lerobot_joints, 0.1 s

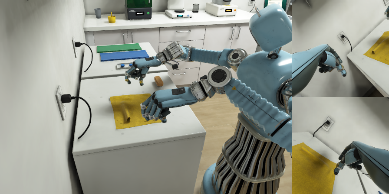R joints 57 71 -22 123 40 -76 55, 637 -219 112, 24 0 -97, 97 0 24, 23, tips 17 53 128, 16 115 127, 7 70 82, -9 63 72, -21 61 63. L joints 85 76 -46 121 57 -70 57, 622 132 158, 17 -3 -99, -96 21 -17, 18, tips 17 -57 128, 16 -112 127, 7 -70 82, -9 -63 72, -21 -61 63. Torso joints 238. Camera 766 667 600, -17 -82 -54, -98 20 0
{"right_j1.pos": 56.6, "right_j2.pos": 71.1, "right_j3.pos": -21.7, "right_j4.pos": 123.0, "right_j5.pos": 39.8, "right_j6.pos": -76.4, "right_j7.pos": 55.4, "right_grip.pos": 21, "right_thumb_x.pos": 16.7, "right_thumb_y.pos": 52.8, "right_thumb_z.pos": 127.8, "right_index_x.pos": 16.3, "right_index_y.pos": 114.7, "right_index_z.pos": 127.2, "right_middle_x.pos": 6.7, "right_middle_y.pos": 69.6, "right_middle_z.pos": 81.6, "right_ring_x.pos": -9.3, "right_ring_y.pos": 63.2, "right_ring_z.pos": 71.6, "right_little_x.pos": -20.7, "right_little_y.pos": 60.6, "right_little_z.pos": 63.5, "left_j1.pos": 85.3, "left_j2.pos": 76.4, "left_j3.pos": -46.1, "left_j4.pos": 120.9, "left_j5.pos": 57.4, "left_j6.pos": -69.7, "left_j7.pos": 57.4, "left_grip.pos": 16, "left_thumb_x.pos": 16.9, "left_thumb_y.pos": -56.8, "left_thumb_z.pos": 127.6, "left_index_x.pos": 16.3, "left_index_y.pos": -111.9, "left_index_z.pos": 127.3, "left_middle_x.pos": 6.6, "left_middle_y.pos": -69.8, "left_middle_z.pos": 81.6, "left_ring_x.pos": -9.2, "left_ring_y.pos": -62.7, "left_ring_z.pos": 71.6, "left_little_x.pos": -20.6, "left_little_y.pos": -60.9, "left_little_z.pos": 62.8, "t1.pos": 238.0}

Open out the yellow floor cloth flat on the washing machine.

{"right_j1.pos": 64.9, "right_j2.pos": 63.4, "right_j3.pos": -27.6, "right_j4.pos": 116.5, "right_j5.pos": 37.5, "right_j6.pos": -80.3, "right_j7.pos": 53.9, "right_grip.pos": 16, "right_thumb_x.pos": 15.7, "right_thumb_y.pos": 56.8, "right_thumb_z.pos": 127.8, "right_index_x.pos": 16.3, "right_index_y.pos": 114.0, "right_index_z.pos": 127.2, "right_middle_x.pos": 6.8, "right_middle_y.pos": 69.1, "right_middle_z.pos": 81.4, "right_ring_x.pos": -9.6, "right_ring_y.pos": 63.3, "right_ring_z.pos": 72.5, "right_little_x.pos": -20.3, "right_little_y.pos": 60.3, "right_little_z.pos": 64.0, "left_j1.pos": 82.1, "left_j2.pos": 77.6, "left_j3.pos": -45.8, "left_j4.pos": 121.1, "left_j5.pos": 55.8, "left_j6.pos": -64.8, "left_j7.pos": 56.2, "left_grip.pos": 8, "left_thumb_x.pos": 15.9, "left_thumb_y.pos": -63.8, "left_thumb_z.pos": 126.6, "left_index_x.pos": 16.3, "left_index_y.pos": -110.9, "left_index_z.pos": 127.3, "left_middle_x.pos": 6.7, "left_middle_y.pos": -69.1, "left_middle_z.pos": 81.4, "left_ring_x.pos": -9.3, "left_ring_y.pos": -63.1, "left_ring_z.pos": 72.1, "left_little_x.pos": -20.2, "left_little_y.pos": -60.8, "left_little_z.pos": 62.4, "t1.pos": 238.1}
